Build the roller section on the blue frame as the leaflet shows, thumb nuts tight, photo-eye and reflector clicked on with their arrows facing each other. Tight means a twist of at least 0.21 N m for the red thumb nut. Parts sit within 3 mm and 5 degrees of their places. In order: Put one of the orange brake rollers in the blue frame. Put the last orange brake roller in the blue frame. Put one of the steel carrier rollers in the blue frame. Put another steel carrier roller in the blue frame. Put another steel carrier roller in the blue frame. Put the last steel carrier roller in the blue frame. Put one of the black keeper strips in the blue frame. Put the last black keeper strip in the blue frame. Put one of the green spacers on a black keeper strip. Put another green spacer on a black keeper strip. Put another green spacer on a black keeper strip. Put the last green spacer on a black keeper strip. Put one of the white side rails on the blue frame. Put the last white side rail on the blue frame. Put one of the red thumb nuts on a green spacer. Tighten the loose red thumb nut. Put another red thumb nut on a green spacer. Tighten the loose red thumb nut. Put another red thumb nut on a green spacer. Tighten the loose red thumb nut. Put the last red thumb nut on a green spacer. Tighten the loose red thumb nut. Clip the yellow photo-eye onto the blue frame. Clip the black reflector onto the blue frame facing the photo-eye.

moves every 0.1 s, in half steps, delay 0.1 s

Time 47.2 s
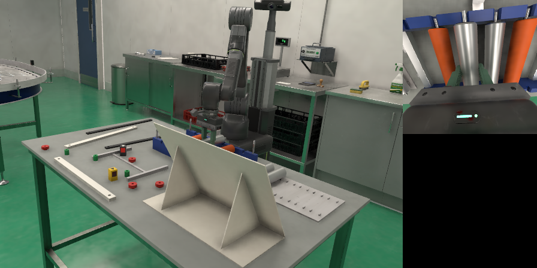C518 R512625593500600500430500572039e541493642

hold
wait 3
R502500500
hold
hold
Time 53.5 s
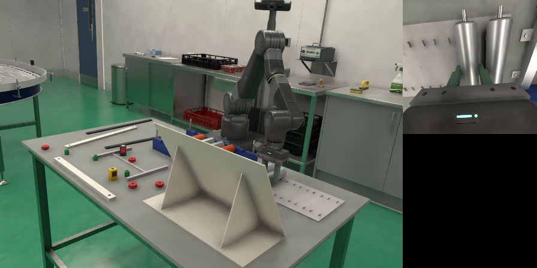C518 R569638539500600500430500572039e568515606

hold
R500480502
R498460502
R494432506
R487412515
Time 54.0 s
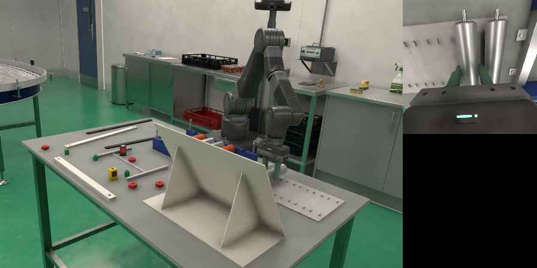C518 R569632539501600500430500572039e567513608

R473408527
R458420540
R446434553
R439444559
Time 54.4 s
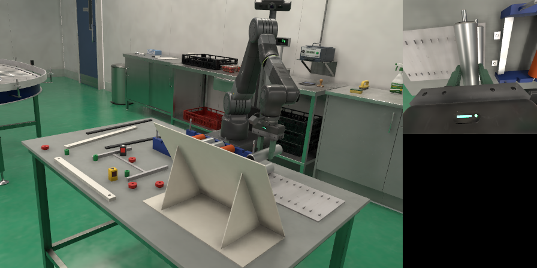C518 R562614545501600500430501572039e562504620

R433456565
R429468567
R429484567
R431500567
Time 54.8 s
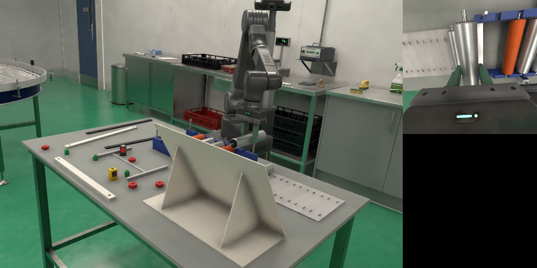C518 R547606559501600500430501572039e555496634

R439524559
R450546546
R467566532
R481572519
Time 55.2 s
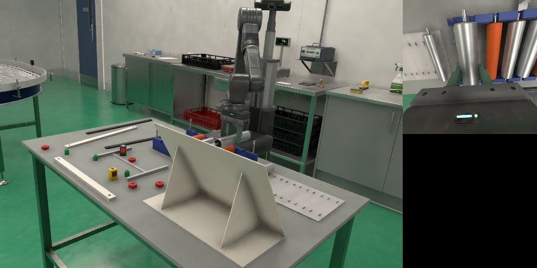C518 R535613570501600500430501572039e550493639

R490558508
R496536504
R500518504
R500508502
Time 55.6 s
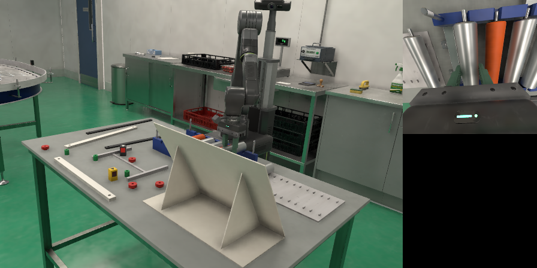C518 R533625572501600500430500572039e549497631

R500504502
R500500502
hold
hold
R500508504
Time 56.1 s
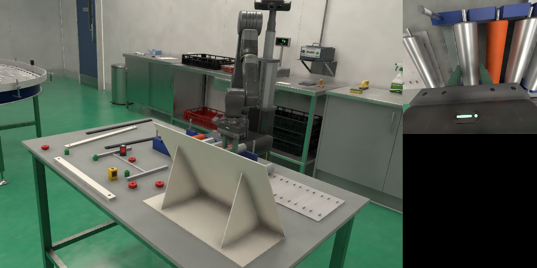C518 R533626572501600500430500572039e549497630

R498518504
R498520502
R498518502
R500516504
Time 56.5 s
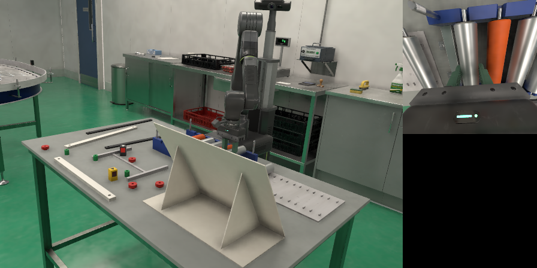C518 R533629572501600500430500572039e549498628

R500514504500500502515
R500508502500500502508
hold
hold
